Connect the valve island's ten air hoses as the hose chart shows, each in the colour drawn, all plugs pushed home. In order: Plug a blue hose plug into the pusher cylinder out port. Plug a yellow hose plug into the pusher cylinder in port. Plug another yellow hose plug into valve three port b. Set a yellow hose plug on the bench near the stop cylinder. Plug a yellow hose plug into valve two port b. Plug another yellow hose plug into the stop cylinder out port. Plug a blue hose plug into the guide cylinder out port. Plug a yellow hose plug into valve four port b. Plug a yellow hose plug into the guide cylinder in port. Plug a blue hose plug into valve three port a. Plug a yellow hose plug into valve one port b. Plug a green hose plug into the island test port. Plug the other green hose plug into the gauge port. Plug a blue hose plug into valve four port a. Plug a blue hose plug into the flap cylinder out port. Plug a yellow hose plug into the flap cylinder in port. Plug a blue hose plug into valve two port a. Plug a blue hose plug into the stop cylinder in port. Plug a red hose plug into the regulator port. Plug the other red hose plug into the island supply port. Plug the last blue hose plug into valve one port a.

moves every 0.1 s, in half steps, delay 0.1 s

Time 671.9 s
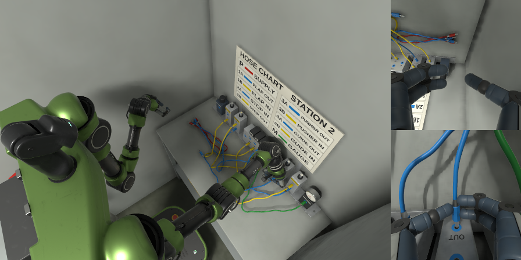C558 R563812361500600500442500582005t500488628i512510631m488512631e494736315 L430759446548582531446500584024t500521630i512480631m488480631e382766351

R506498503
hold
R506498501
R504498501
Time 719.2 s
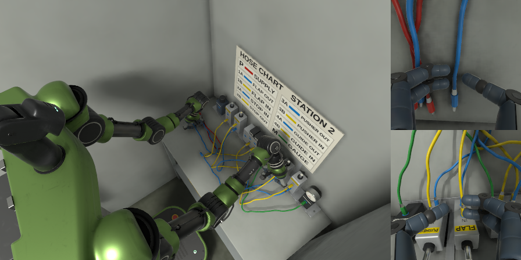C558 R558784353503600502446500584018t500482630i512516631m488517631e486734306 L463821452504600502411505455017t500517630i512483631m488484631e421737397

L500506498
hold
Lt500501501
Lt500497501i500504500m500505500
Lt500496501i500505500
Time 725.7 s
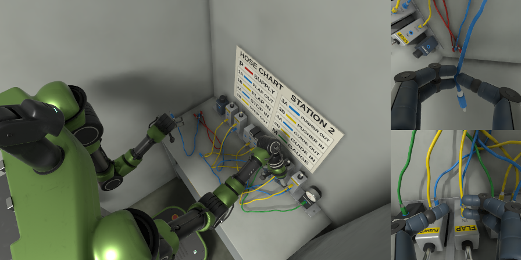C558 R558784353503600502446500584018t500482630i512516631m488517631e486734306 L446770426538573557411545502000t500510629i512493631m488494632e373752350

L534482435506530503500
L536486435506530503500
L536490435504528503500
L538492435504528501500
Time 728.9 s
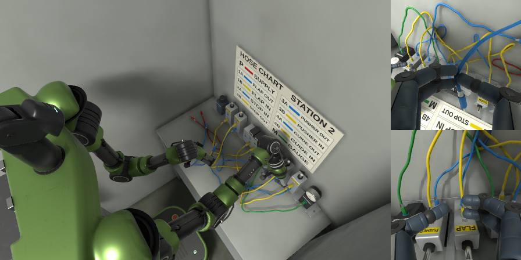C558 R558784353503600502446500584018t500482630i512516631m488517631e486734306 L487768374556583502446535576000t500509629i512493631m488494632e387753358

L509504505497508506500
L520508512493514511500
L528512515490518513500
L532516518488520516500
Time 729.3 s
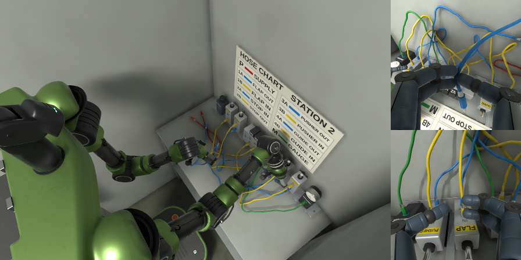C558 R558784353503600502446500584018t500482630i512516631m488517631e486734306 L489770375552585496449535578000t500509629i512493631m488494632e390753359

L537518520486520518500
L539520519486520516500
L541522521486520516500
L543526523489520511500
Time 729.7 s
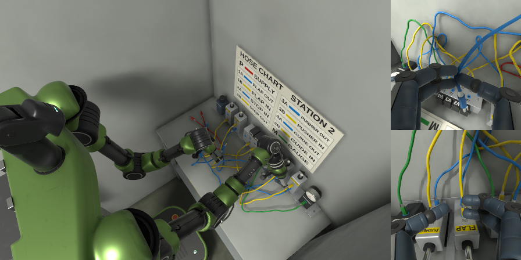C558 R558784353503600502446500584018t500482630i512516631m488517631e486734306 L496774378542589483455537581000t500509629i512493631m488494632e401752361

L545528523491520507500
L545530521493520505500
L547530518494518503500
L546530516494516503500
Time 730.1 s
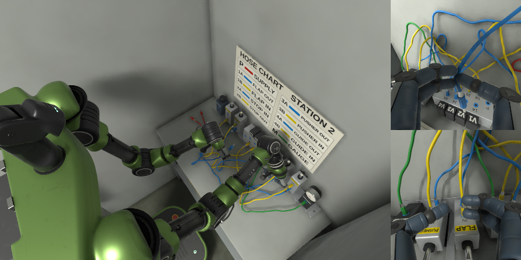C558 R558784353503600502446500584018t500482630i512516631m488517631e486734306 L505779382534590472464539584000t500509629i512494631m488494632e411750364

L546532516495514505500
L544534517497514504500
L544534517496512502500
L541536519498510500500
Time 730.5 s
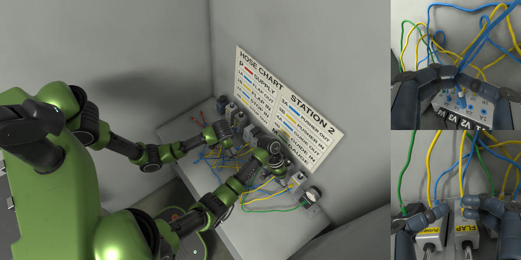C558 R558784353503600502446500584018t500482630i512516631m488517631e486734306 L514785385528590466471541586000t500509629i512494631m488494632e420746367

L539536521500508500500
L537540524500506500500
L535540526500504498500
L529536525502504498500
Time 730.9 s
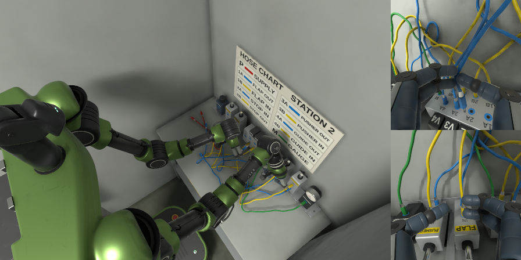C558 R558784353503600502446500584018t500482630i512516631m488517631e486734306 L521793389526590464475542587000t500509629i512494631m488494632e427743370

L523532521
L514524516
L507518511
L503508506
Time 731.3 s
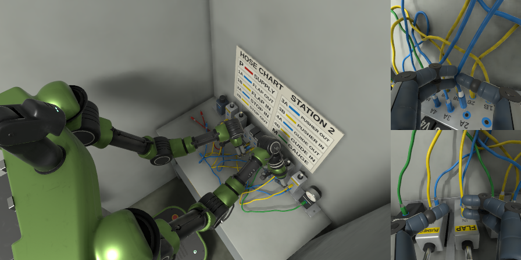C558 R558784353503600502446500584018t500482630i512516631m488517631e486735306 L526799393526590464477542588000t500509629i512494631m488494632e432740372

hold
hold
hold
L502498500500504500500
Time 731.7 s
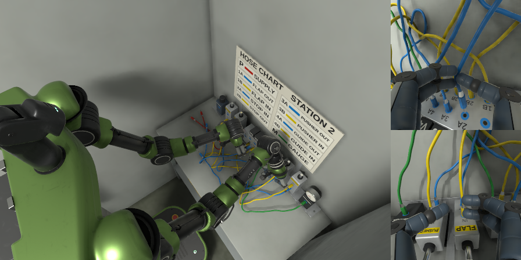C558 R558784353503600502446500584018t500482630i512516631m488517631e486735306 L526799393526590464477542588000t500509629i512494631m488494632e432740372

L506498503498508502500
L509498505
L511498507
L511498507
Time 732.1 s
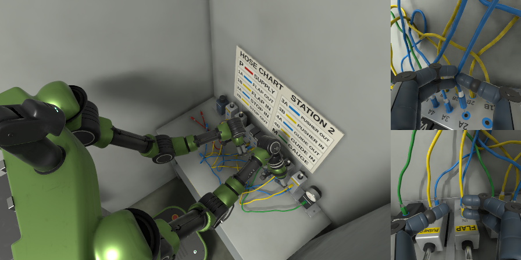C558 R558784353503600502446500584018t500482630i512516631m488517631e486734306 L527800394524590463479542588000t500509629i512494631m488494632e434738373

L509498507
L507498505
L504498503
L504498503
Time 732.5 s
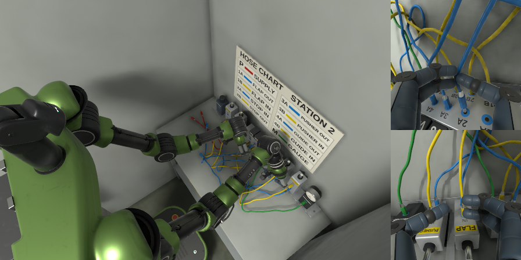C558 R558784353503600502446500584018t500482630i512516631m488517631e486735306 L529800395524590463479542588000t500509629i512494631m488494632e436737374

L504500503
L504498503
L504498501
L502496502
